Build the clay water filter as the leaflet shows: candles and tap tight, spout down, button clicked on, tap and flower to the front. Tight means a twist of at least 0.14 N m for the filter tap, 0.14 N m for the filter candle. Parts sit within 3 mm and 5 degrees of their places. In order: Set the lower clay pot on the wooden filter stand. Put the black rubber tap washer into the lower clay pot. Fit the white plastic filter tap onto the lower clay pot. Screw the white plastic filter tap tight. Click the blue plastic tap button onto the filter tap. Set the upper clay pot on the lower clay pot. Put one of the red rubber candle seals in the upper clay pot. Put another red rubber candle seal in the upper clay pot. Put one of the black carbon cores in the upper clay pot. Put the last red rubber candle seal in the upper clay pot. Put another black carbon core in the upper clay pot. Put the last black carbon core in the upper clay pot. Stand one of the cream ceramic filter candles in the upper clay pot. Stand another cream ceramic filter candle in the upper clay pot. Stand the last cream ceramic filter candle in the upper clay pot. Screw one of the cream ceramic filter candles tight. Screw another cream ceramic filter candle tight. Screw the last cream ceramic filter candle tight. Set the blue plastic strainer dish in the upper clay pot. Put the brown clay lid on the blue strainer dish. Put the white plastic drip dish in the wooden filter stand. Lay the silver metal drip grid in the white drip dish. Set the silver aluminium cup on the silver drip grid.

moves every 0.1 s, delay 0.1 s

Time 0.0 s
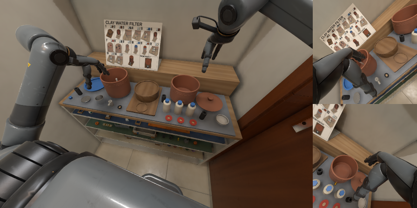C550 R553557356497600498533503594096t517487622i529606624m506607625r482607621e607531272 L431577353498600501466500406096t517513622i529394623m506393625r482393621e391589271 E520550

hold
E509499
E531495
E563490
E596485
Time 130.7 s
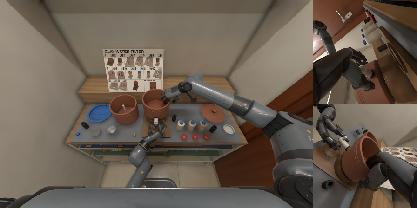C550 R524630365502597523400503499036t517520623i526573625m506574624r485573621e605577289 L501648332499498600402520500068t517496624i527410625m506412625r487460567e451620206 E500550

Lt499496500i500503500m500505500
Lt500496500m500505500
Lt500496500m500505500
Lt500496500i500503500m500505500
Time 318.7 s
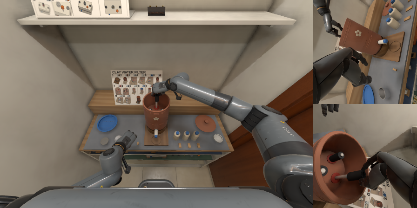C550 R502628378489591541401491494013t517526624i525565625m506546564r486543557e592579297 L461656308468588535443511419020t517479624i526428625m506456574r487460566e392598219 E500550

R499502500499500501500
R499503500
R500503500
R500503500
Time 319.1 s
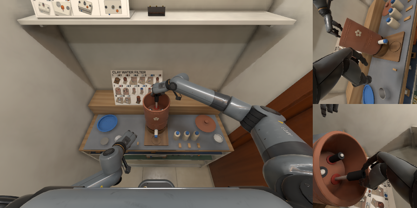C550 R502629378488591540401490494013t517526624i525565625m506546564r486543557e592579297 L461656308468588535443511419020t517479624i526428625m506456574r487460566e392598219 E500550

R500503500
hold
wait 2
R500501500
hold
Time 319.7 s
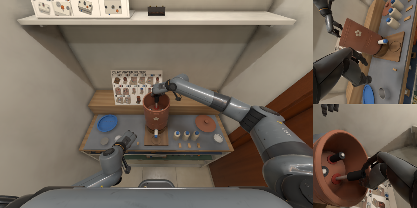C550 R502630378488591540401490494013t517526624i525565625m506546564r486543557e591580297 L461656308468588535443511419020t517479624i526428625m506456574r487460566e392598219 E500550

R500502500
R499503500
R499503500
R500503500
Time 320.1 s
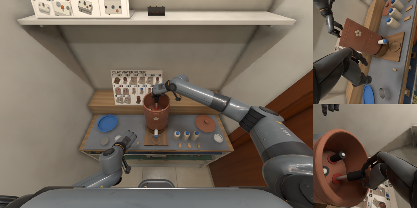C550 R501631378488591540401490494013t517526624i525565625m506546564r486543557e591580297 L461656308468588535443511419020t517479624i526428625m506456574r487460566e392598219 E500550

R500503499
R500504499
R500505500
R501507500
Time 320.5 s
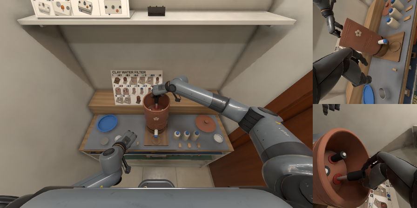C550 R501633378488591540401490494013t517526624i525565625m506546564r486543557e591581297 L461656308468588535443511419020t517479624i526428625m506456574r487460566e392598219 E500550

R500508500
R500508500
R500509500
R500510500
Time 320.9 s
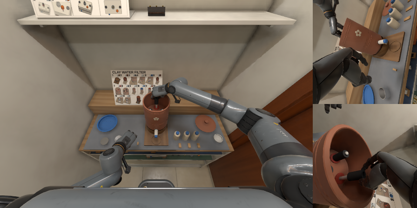C550 R501636378488591540401490494013t517526624i525565625m506546564r486543557e590583297 L461656308468588535443511419020t517479624i526428625m506456574r487460566e392598219 E500550

R500510500t501510498
R500510499
R500510499
R500510500
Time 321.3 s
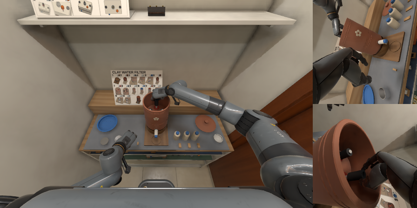C550 R501641378488591540401490494013t516526624i525565625m506546564r486543557e589585296 L461656308468588535443511419020t517479624i526428625m506456574r487460566e392598219 E500550

R500509500
R500509500
R500508500
R500506500
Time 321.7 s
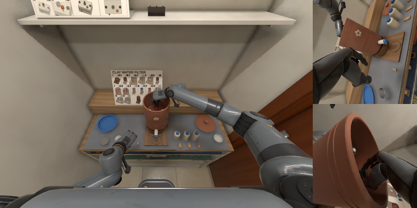C550 R501645378488591540401490494013t516526624i525565625m506546564r486543557e587586296 L461656308468588535443511419020t517479624i526428625m506456574r487460566e392598219 E500550

R500504500
R500504500
R500503500
R500502500
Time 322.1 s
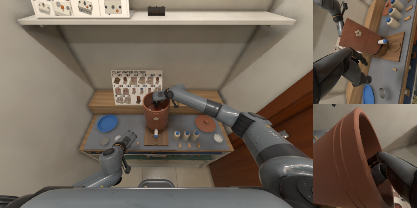C550 R501647378488591540401490494013t516526624i525565625m506546564r486543557e587587296 L461656308468588535443511419020t517479624i526428625m506456574r487460566e392598219 E500550

hold
hold
Rt502508498i499493498
Rt501503500i500498500
Rt500499500i500501500
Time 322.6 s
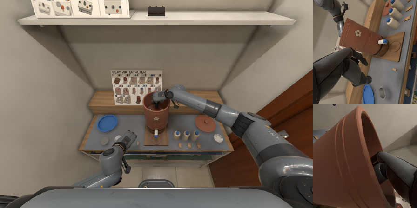C550 R501648378488591540401490494013t516526623i525565625m506546564r486543557e587587296 L461656308468588535443511419020t517479624i526428625m506456574r487460566e392598219 E500550

Rt500498500i500501500
Rt500498500i500502500
Rt500498500i500502500
Rt500496500i500504500
Rt500497500m500500501r500499501
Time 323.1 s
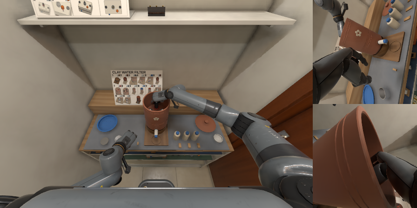C550 R501648378488591540401490494017t515523624i525568625m506546564r486543557e587587296 L461656308468588535443511419020t517479624i526428625m506456574r487460566e392598219 E500550

Rt501499500m500499505r500499505
Rm500498507r500497507
Rm500499508r500498507
Rr500499505
